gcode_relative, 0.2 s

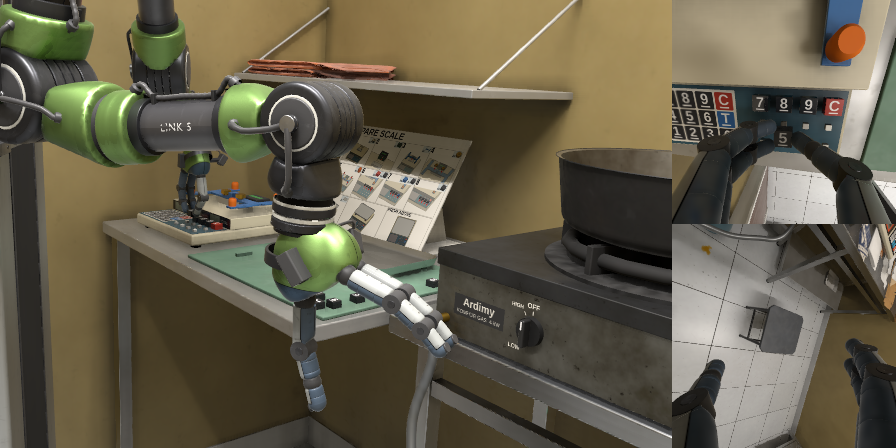R 333 -397 150, 48 -34 -81, 66 -47 59, 126, tips 0 -75 146, 12 74 147, -12 74 147. L 138 691 78, -4 8 -100, 46 -88 -9, 15, tips 0 16 145, 12 -17 146, -12 -17 146. Base. Camera 185 -1006 423, 17 96 -21, 99 -16 5

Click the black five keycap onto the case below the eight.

T2 G91 G1 X0.0 Y0.6 Z-4.1 A0.0 B0.0 C0.2 S0.6
